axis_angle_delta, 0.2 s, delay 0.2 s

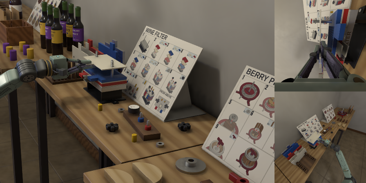R 717 -155 143, 89 45 0, 0 0 -100, 3. Base. Camera 876 -1866 655, 3 94 -34, 100 -2 3

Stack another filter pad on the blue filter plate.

position: 0.0 0.0 -3.3; rotation: 0.52 -0.85 -0.08 0.2; gripper: 1.8
base: 0.0 0.0 0.0
